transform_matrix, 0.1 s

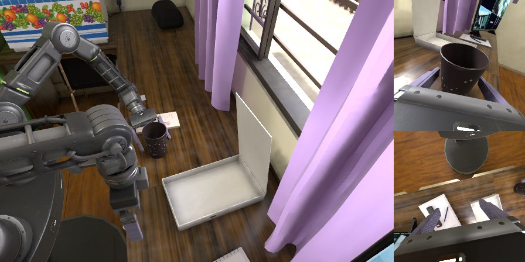R 434 -198 1068, 0 0 -100, 0 100 0, 110. L 507 220 817, 31 -86 -42, -94 -34 0, 110. Camera 505 -502 1623, 16 67 -72, 97 -23 1
right matrix: -1.000 0.000 -0.002 0.434 0.000 1.000 0.000 -0.198 0.002 0.000 -1.000 1.068; gripper: 0.110
left matrix: 0.142 -0.941 0.306 0.507 -0.393 -0.338 -0.855 0.220 0.909 0.001 -0.418 0.817; gripper: 0.110

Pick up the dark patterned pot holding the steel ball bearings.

right matrix: -1.000 0.000 -0.001 0.434 0.000 1.000 0.000 -0.198 0.001 0.000 -1.000 1.068
left matrix: 0.144 -0.941 0.306 0.511 -0.400 -0.338 -0.852 0.208 0.905 0.000 -0.425 0.812; gripper: 0.070
